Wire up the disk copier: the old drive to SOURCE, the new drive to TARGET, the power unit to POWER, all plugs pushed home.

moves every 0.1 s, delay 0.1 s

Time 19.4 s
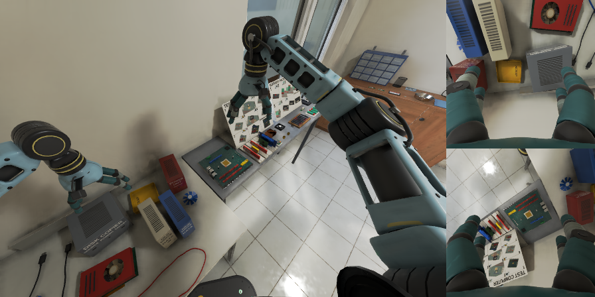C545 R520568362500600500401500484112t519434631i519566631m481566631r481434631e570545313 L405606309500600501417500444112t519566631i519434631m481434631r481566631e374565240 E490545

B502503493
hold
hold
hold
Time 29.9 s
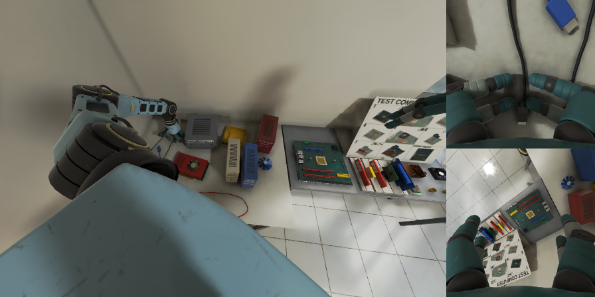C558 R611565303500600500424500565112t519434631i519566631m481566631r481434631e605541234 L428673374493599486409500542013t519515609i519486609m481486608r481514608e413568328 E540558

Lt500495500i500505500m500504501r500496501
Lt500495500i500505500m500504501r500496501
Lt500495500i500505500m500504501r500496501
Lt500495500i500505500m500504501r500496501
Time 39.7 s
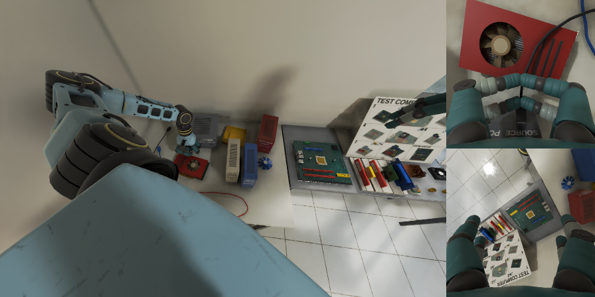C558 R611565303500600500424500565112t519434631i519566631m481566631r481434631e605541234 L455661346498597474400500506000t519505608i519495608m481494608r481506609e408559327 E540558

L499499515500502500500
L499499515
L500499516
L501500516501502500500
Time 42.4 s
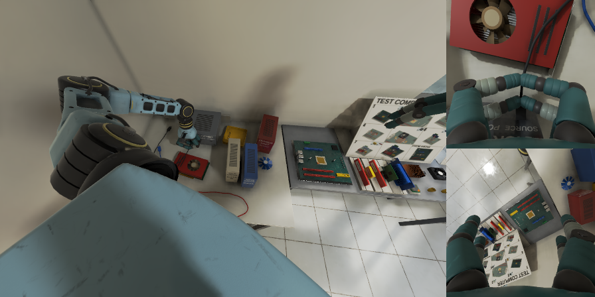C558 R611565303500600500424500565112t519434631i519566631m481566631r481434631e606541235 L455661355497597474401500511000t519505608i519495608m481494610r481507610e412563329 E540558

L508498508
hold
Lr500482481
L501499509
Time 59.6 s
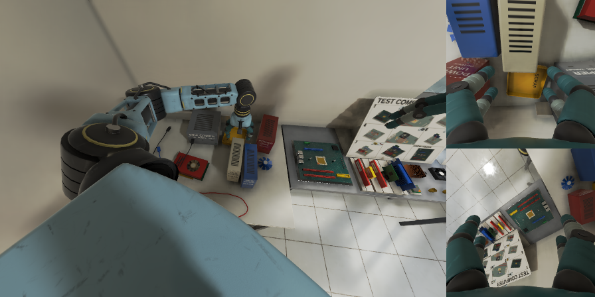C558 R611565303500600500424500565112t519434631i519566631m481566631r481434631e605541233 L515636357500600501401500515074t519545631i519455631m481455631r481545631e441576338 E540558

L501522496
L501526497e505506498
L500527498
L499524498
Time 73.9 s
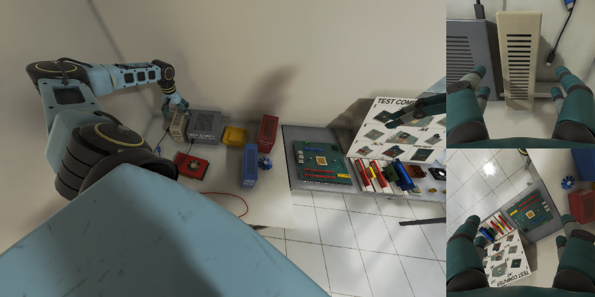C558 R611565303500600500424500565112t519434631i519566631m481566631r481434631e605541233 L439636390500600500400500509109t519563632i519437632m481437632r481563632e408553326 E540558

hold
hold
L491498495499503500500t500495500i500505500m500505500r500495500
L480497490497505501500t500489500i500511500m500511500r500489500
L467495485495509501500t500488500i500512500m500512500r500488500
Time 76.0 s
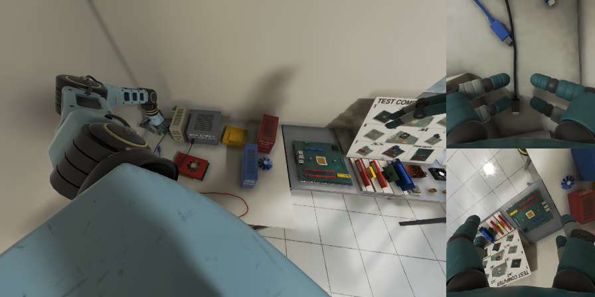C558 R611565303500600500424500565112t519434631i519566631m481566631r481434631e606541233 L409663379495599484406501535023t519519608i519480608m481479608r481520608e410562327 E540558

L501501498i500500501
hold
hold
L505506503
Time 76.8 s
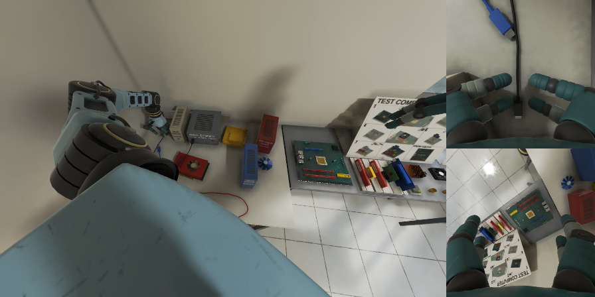C558 R611565303500600500424500565112t519434631i519566631m481566631r481434631e606541233 L412668381494599484406500534018t519518608i519483608m481483608r481518608e415569329 E540558

L503514503t500497499i500505498m500505498r500495498
Lt500500501i500500501m500500501r500500501
Li500499501m500499501r500501501
Lt500501501
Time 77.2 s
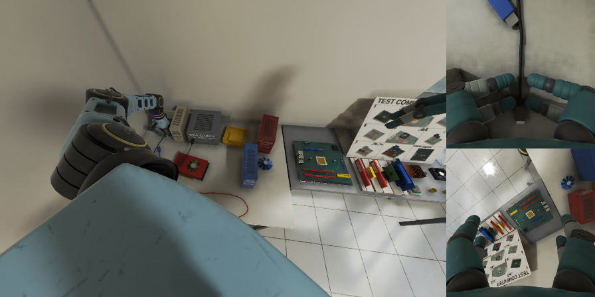C558 R611565303500600500424500565112t519434631i519566631m481566631r481434631e605541233 L413673382494599484406500534014t519516609i519486608m481486608r481514608e418573329 E540558

hold
L501500499t500495500i500505500m500504501r500496501
Li500505500
Lt500495500i500505500m500504501r500496501
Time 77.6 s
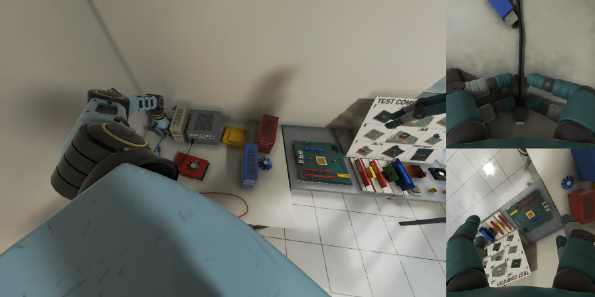C558 R611565303500600500424500565112t519434631i519566631m481566631r481434631e605541233 L413673382494599484406500534009t519513609i519487609m481488609r481513609e418573330 E540558

Lt500495500i500505500m500505500r500495500
Lt500495500i500505500m500505500r500495500
Lt500495500i500505500m500505500r500495500
Lt500495500i500505500m500499501r500501501
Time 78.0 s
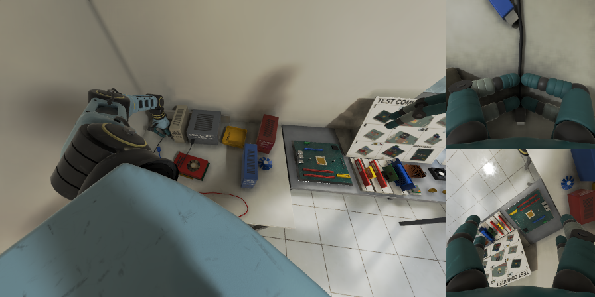C558 R611565303500600500424500565112t519434631i519566631m481566631r481434631e605541233 L413673382494599485406500534000t519507609i519493609m481492609r481508609e418573330 E540558

L500499498t500495500i500505500
Lt500494499i500505499m500499500r500501500
L500498499i500506498
L500497499t500497497i500504496m500502499r500498499
L500496499t500497496i500506495m500504498r500496498
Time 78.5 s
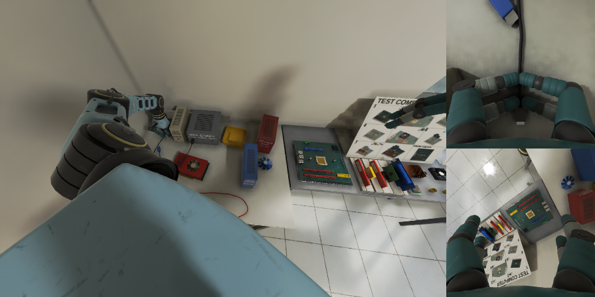C558 R611565303500600500424500565112t519434631i519566631m481566631r481434631e605541233 L413673382494599484406500534000t519504611i519493611m481491609r481509609e418573329 E540558

L500495499t500496496i500507495m500505498r500495498
L500495498i500507495m500504498r500496498
L501494498
L501486498t500495497i500507495m500503498r500497498
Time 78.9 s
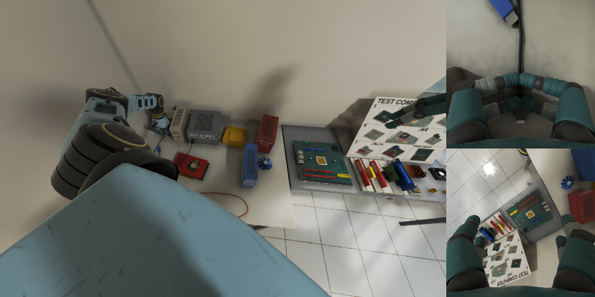C558 R611565303500600500424500565112t519434631i519566631m481566631r481434631e605541233 L413672382494599484406500534000t519505610i519493610m481494608r481507608e417572329 E540558

L501476499t500495496i500508494m500504497r500496497
L500469498t500494496i500509494m500505497r500495497
L500467498t500494495i500509493m500505496r500495496
L499475498i500510493m500506496r500494496
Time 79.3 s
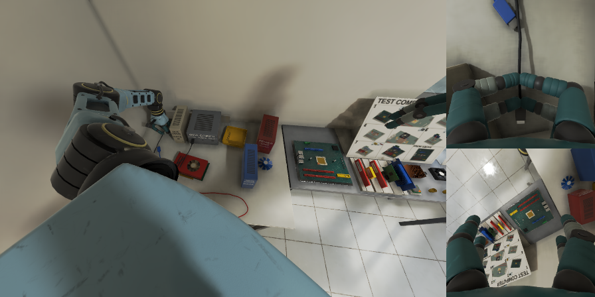C558 R611565303500600500424500565112t519434631i519566631m481566631r481434631e605541233 L413664382494599485406500534000t519504610i519494610m481494608r481507608e413565328 E540558

L500485498t500493494i500510492m500506495r500494495
Li500511492m500507495r500493495
Li500511491m500508494r500492494
Lt500492494i500512491
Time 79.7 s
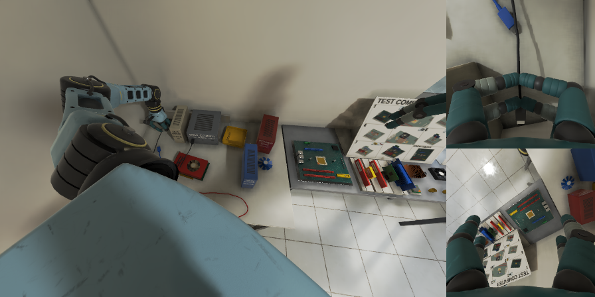C558 R611565303500600500424500565112t519434631i519566631m481566631r481434631e605541233 L413660382494599484406500534000t519504610i519494610m481494608r481507608e412563328 E540558

Li500512490m500509493r500491493
L500497498i500513490
L500488498t500492493i500513489m500510492r500490492
L499476498500499500500t500491493i500514489
L500459498500497500500t500491492i500514488m500511491r500489491
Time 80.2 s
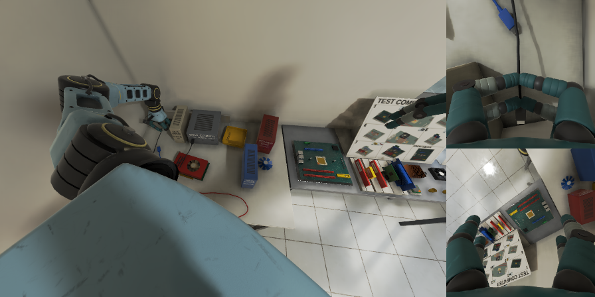C558 R611565303500600500424500565112t519434631i519566631m481566631r481434631e606541233 L413658382494599484406500534000t519504609i519494610m481494608r481507608e410561327 E540558

L500445499499496500500i500515487r500489490
L501434499499496500500t500490492m500512490r500488490
L501429499498496500500i500516486m500512489r500488489
L502427496498496500500t500490491m500513489r500487489e486471486
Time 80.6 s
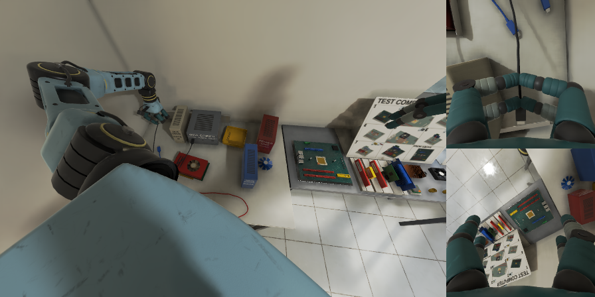C558 R611565303500600500424500565112t519434631i519566631m481566631r481434631e606541233 L413640382495599484405500530000t519504609i519494610m481494608r481507608e406550324 E540558

L503431490498495500500t500489491i500517485m500513488r500487488e486472483
L511445474498495500500r500486488e484471478
L519461457498495500500t500489490i500517484m500514487r500486487e483469473
L526478442497495500500t500488490i500518484r500485487
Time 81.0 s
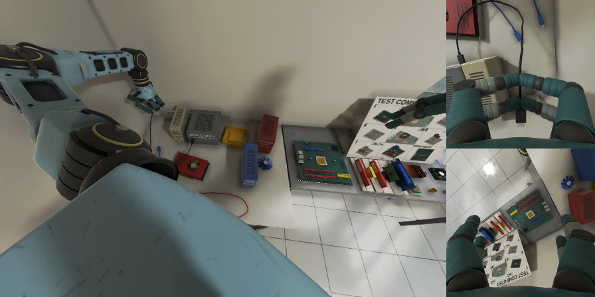C558 R611565303500600500424500565112t519434631i519566631m481566631r481434631e605541233 L415623379495598483403499526000t519504609i519494610m481494608r481507608e402543320 E540558

L530488435497495500500t500488489i500518483m500515486r500485486
L533495432497495500500i500519482r500484485
L535499432497495499500m500516485
L535503433497495499500
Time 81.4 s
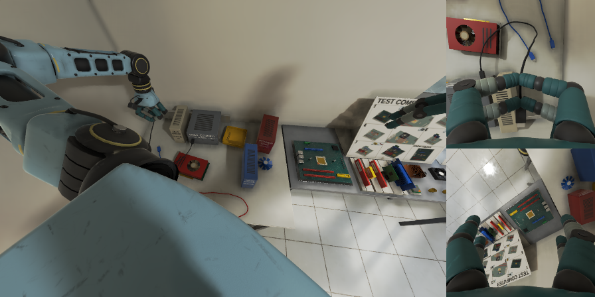C558 R611565303500600500424500565112t519434631i519566631m481566631r481434631e605541234 L426619358495598481402499521000t519504609i519494610m481494608r481507608e397531308 E540558

L533510437497495499500
L527527449497495499500
L519545465498495499500
L512560480498495499500
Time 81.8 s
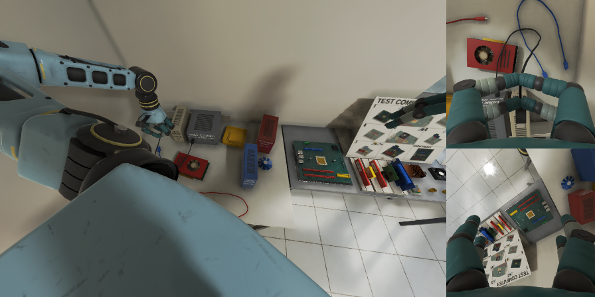C558 R611565303500600500424500565112t519434631i519566631m481566631r481434631e605541234 L434626342496598479401499515000t519504609i519494610m481494608r481506608e396528306 E540558

L506567491498495500500
L502569497498495500500
L500566499499496500500
L499554503500497500500
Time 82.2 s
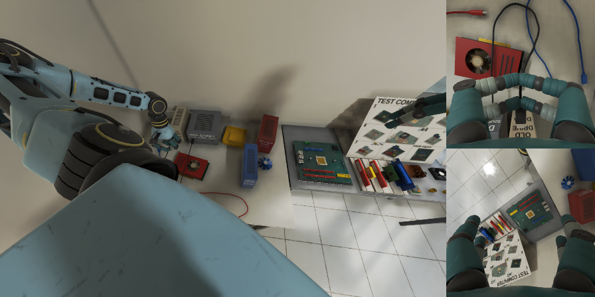C558 R611565303500600500424500565112t519434631i519566631m481566631r481434631e605541233 L436647339498597476401500510000t519504609i519494610m481494608r481506608e399539315 E540558

L500540508m500515485
L500527514
L501518516
L501510513
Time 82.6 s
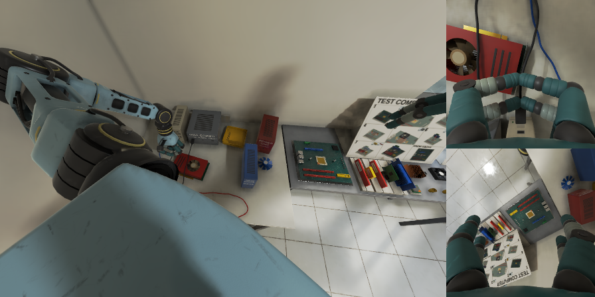C558 R611565303500600500424500565112t519434631i519566631m481566631r481434631e605541233 L436658343498597475400500509000t519504609i519494610m481494608r481506608e402547321 E540558

hold
hold
hold
hold
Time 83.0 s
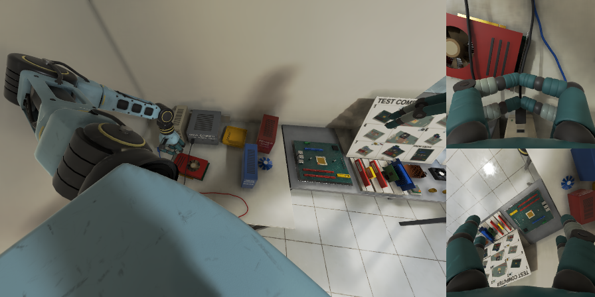C558 R611565303500600500424500565112t519434631i519566631m481566631r481434631e605541233 L436659345498597476400500509000t519504609i519494610m481494608r481506608e403548321 E540558

hold
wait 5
L501502503
L501505507
L502508511
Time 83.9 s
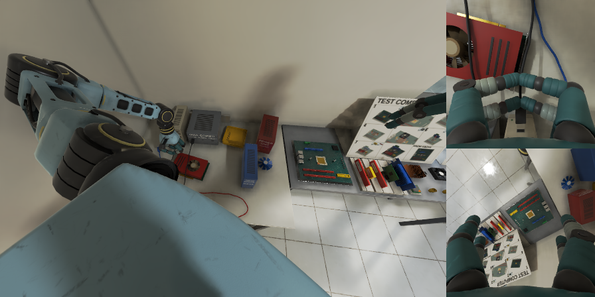C558 R611565303500600500424500565112t519434631i519566631m481566631r481434631e605541234 L436660346498597476400500509000t519504609i519494610m481494608r481506608e403549322 E540558

L502509511
L501507509
L501505506
hold
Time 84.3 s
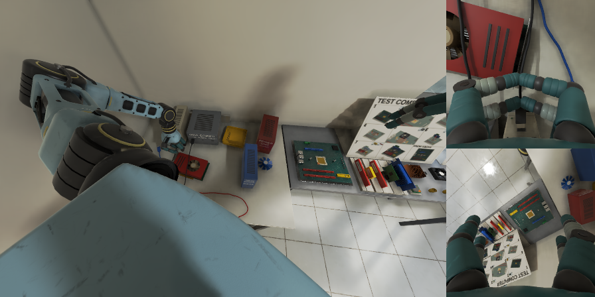C558 R611565303500600500424500565112t519434631i519566631m481566631r481434631e605541233 L436662349498597476400500509000t519504609i519494610m481494608r481506608e405552323 E540558

hold
hold
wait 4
L500499500
L500500501
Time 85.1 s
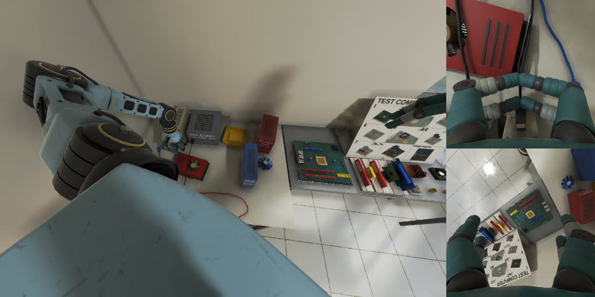C558 R611565303500600500424500565112t519434631i519566631m481566631r481434631e605541233 L437663350498597476400500509000t519504609i519494610m481494608r481506608e405553324 E540558

L500500502
L500500503499500500500
L499499503
L499499503
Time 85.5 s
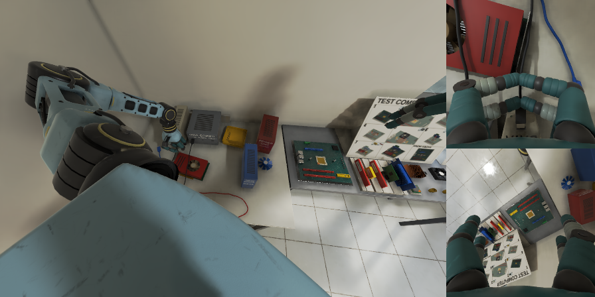C558 R611565303500600500424500565112t519434631i519566631m481566631r481434631e605541233 L436663351498597475400500509000t519504609i519494610m481494608r481506608e406553324 E540558

L499499502
L500498503
L500497503
L500496503499500500500
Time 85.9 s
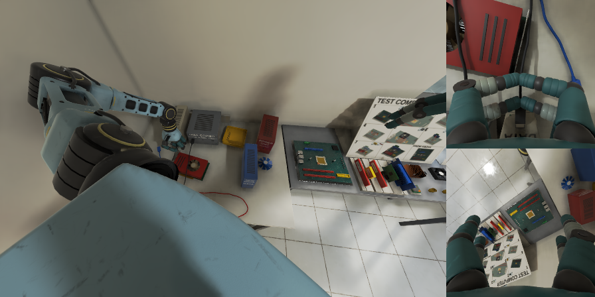C558 R611565303500600500424500565112t519434631i519566631m481566631r481434631e605541234 L436663352498597475400500509000t519504609i519494610m481494608r481506608e406554325 E540558

hold
hold
hold
hold
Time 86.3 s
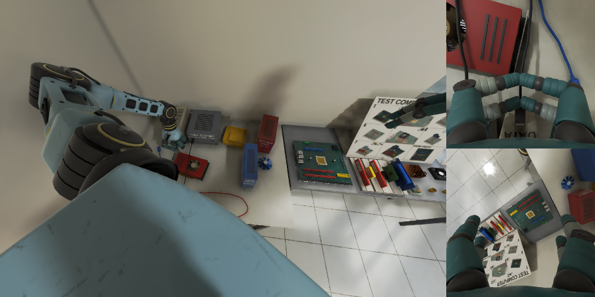C558 R611565303500600500424500565112t519434631i519566631m481566631r481434631e605541234 L436662352498596474400500509000t519504609i519494610m481494608r481506608e406554325 E540558

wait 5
L501498505
L501497508
L502497510
L502497511
L502497511
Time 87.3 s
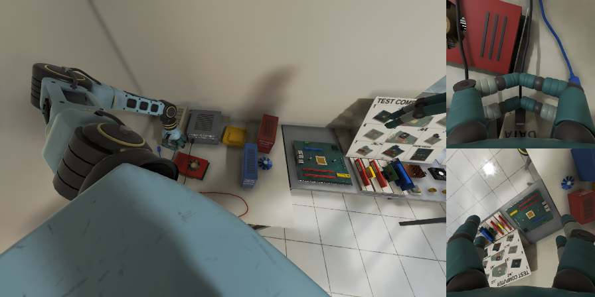C558 R611565303500600500424500565112t519434631i519566631m481566631r481434631e605541234 L436662354498596474400500509000t519504609i519494610m481494608r481506608e407555325 E540558

L501497511
L500498510
hold
L501499508
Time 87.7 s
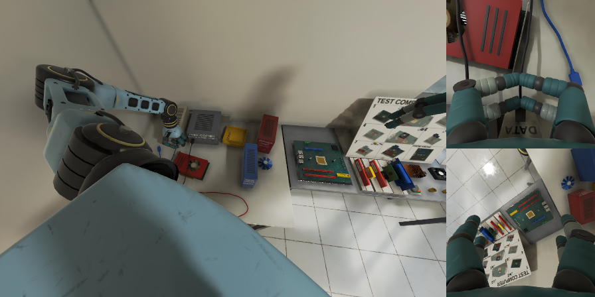C558 R611565303500600500424500565112t519434631i519566631m481566631r481434631e605541235 L436661356497596473400500509000t519504609i519494610m481494609r481507609e407556326 E540558

Lm500516484r500484484
hold
hold
hold
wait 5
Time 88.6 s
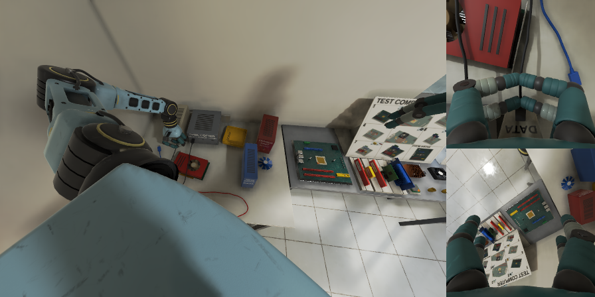C558 R611565303500600500424500565112t519434631i519566631m481566631r481434631e605541235 L436661357497596474400500509000t519504609i519494610m481494609r481507609e407556327 E540558

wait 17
L500500502
L499500498
L499500497t500494493i500512488m500510489r500490489
Lt500506498i500499496m500498497r500502497
Lt500510499i500489499m500489500r500511500
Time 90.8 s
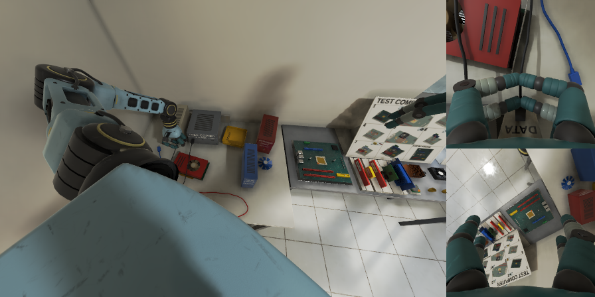C558 R611565303500600500424500565112t519434631i519566631m481566631r481434631e605541234 L436662355498597474400500509000t519504609i519494609m481494608r481507608e406555325 E540558

Lt500513501i500487501m500487501r500512501
Lm500486503r500513503
Lm500494501r500506501
Lm500499500r500501500
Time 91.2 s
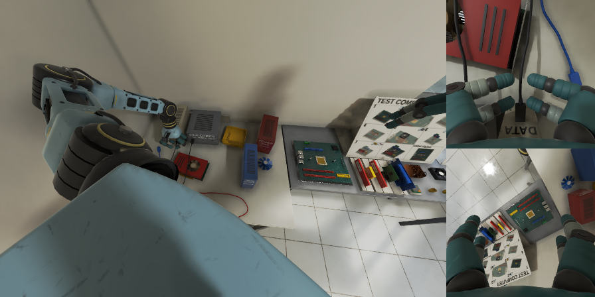C558 R611565303500600500424500565112t519434631i519566631m481566631r481434631e605541233 L436662355498597474400500509019t519518609i519483609m481481609r481519609e406555325 E540558

L500498498t500502500i500497500m500499500r500501500
L500492495t500502500
L501484492t500503500i500497500m500497500r500503500
L507477489501500500500m500498500r500502500
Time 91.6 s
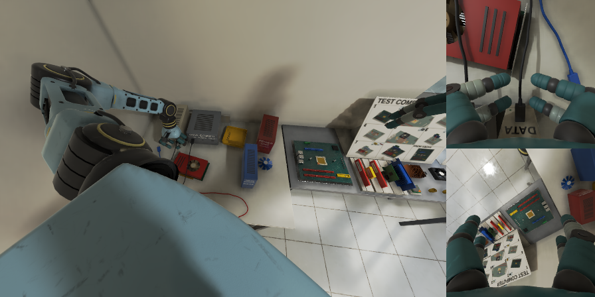C558 R611565303500600500424500565112t519434631i519566631m481566631r481434631e605541233 L436660354498597474400500509025t519521609i519479609m481479609r481521609e406553324 E540558

L517473486502500500500t500502500i500498500m500498500r500502500
L535473482503500500500
L552473479504500499500t500501500m500499500r500501500
L565474478505500499500i500499500
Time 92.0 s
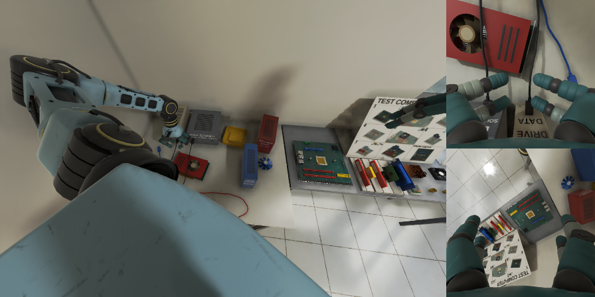C558 R611565303500600500424500565112t519434631i519566631m481566631r481434631e606541233 L444652350498597477400500509029t519522609i519478609m481478609r481523609e404549322 E540558

L572474477506500499500t500501500i500499500m500499500r500501500
L576475477506500499500
L578476476507500499500t500501500i500499500m500499500r500501500
L579476476507500499500
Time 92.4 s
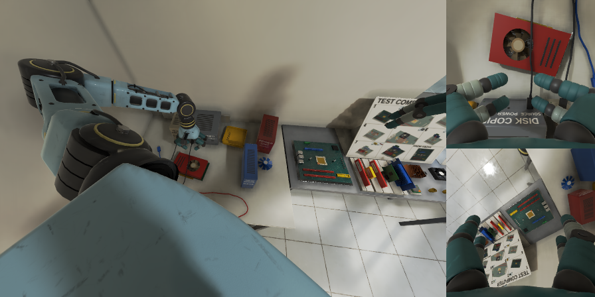C558 R611565303500600500424500565112t519434631i519566631m481566631r481434631e605541233 L467644343498599483400499509030t519523609i519477609m481477609r481523609e407553326 E540558

L581474476507500499500t500501500i500499500m500499500r500501500e536533525
L580474475507500499500
L580474475507500499500i500499500m500499500r500501500
L579475475507501498500
